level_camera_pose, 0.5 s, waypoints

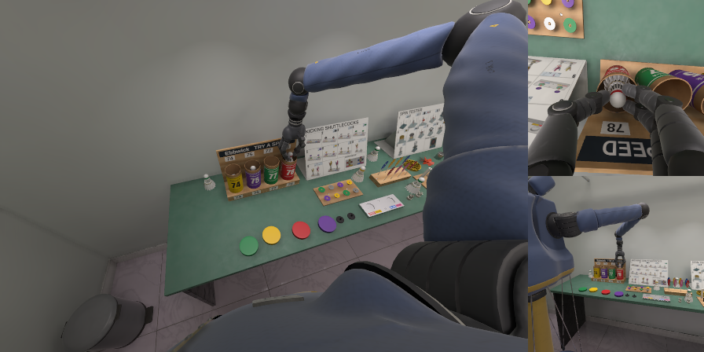R 138 609 692, 0 100 0, -95 0 -30, 18, tips 0 -21 177, 15 19 178, -15 22 178. Base. Camera 815, 0 75 66, 100 0 0
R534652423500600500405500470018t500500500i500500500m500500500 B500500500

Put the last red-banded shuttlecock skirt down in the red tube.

R534653423500600500405500470004t500503499i500498500m500498499
